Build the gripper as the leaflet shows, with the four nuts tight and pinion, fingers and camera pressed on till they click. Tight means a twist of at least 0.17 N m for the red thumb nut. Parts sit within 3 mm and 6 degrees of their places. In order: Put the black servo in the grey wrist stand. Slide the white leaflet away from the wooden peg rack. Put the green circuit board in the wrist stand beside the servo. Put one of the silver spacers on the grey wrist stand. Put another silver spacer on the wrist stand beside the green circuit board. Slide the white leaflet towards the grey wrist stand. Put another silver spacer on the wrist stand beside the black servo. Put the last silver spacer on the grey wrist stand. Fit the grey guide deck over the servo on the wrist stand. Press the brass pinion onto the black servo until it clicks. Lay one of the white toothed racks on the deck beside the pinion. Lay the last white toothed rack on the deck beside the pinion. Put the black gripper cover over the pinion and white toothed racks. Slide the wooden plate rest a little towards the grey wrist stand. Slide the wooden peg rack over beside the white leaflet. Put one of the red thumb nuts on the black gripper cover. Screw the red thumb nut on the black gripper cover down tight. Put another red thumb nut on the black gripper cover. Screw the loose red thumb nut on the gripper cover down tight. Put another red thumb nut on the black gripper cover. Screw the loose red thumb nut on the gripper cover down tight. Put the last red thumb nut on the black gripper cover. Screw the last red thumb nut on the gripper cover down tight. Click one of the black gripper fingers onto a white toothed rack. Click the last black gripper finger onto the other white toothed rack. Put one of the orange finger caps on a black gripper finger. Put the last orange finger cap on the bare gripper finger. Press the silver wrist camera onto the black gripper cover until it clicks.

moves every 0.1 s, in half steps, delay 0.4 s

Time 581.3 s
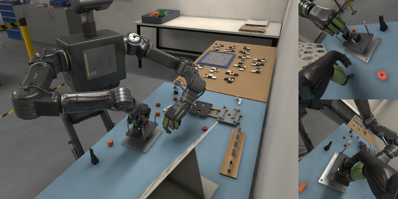C530 R481643441501600509552492585000t515540623i524550625m507552625r490543556l478541551e399590397 L520656448500600500583500555030t514476625i524431625m506431625r490460566l479461559e541618531

R497504501
hold
hold
hold
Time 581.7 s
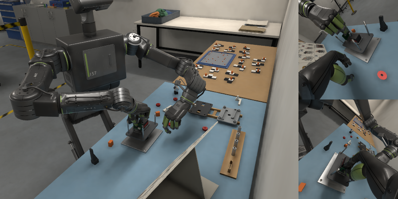C530 R481643441502600510551491585000t516540623i524550625m507552625r490543556l478541551e398591397 L520656448500600500583500555030t514476625i524431625m506431625r490460566l479461559e541618531

hold
hold
hold
hold
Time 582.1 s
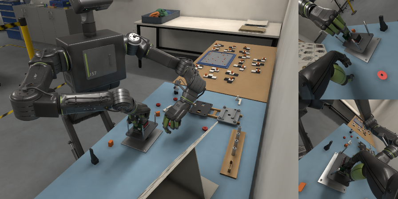C530 R481644441502600510551491585000t516540623i524550625m507552625r490543556l478541551e398591397 L520656448500600500583500555030t514476625i524431625m506431625r490460566l479461559e541618531

R497508501
R497516501
R497520501
R497518501
R497510501
hold
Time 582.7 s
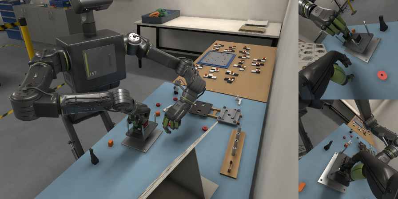C530 R481645441502600510551491585000t516540623i524550625m507552625r490543556l478541551e398593397 L520656448500600500584500555030t514476625i524431625m506431625r490460566l479461559e541618531

hold
Rt505521491i496487494m499491495
Rt500501500i500499500m500500501
Rt500498500i500502500m500502500
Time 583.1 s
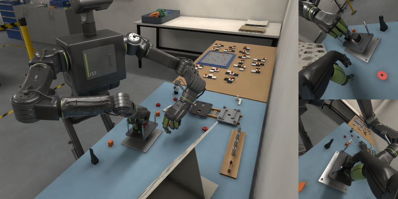C530 R481648441502599510551490585000t516540623i524550625m507551624r490543556l478541551e398594397 L520656448500600500584500555030t514476625i524431625m506431625r490460566l479461559e541618531

Rt500497500i500504500m500505500
Rt500495499i499508499m500509500r500499502l500499501
Rt500494500i500512500m500511501r500500504l500498505
Rt499497500i499507500m499512501r500499504
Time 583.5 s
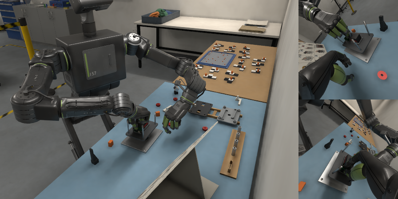C530 R481648441502599510551490585000t516538624i525551626m507551625r490543556l478541551e398594397 L520656448500600500583500555030t514476625i524431625m506431625r490460566l479461559e541618531

Rm500512502r500497504
R502496507m499513503r500498504 L510494501497498501500t501498500i500501500m500501500
R502480507i500499500m499513504r500499505l501500502e504484499 L525488501497494501500
R503460505497502501500m499512504e503472499 L542480499500482500500
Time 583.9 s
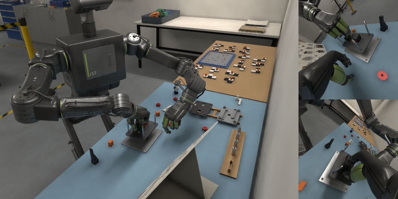C530 R480648440503599510551490585009t515532624i524560625m507554623r490542559l478540553e397594397 L520656448500600500584500555030t514476625i524431625m506431625r490460566l479461559e541618531

R502442501497506501500m500507503r500500502e501464498 L559470498500468500500
R505436491497510501500t500492501i500509500m501507500r500500501l500500502e497462497 L573466496500456500500
R510444480496514501500m501502499e500468500 L575470494502446501500
R520458462496518501500m501500499l500500502e504474501 L580472492501440498500
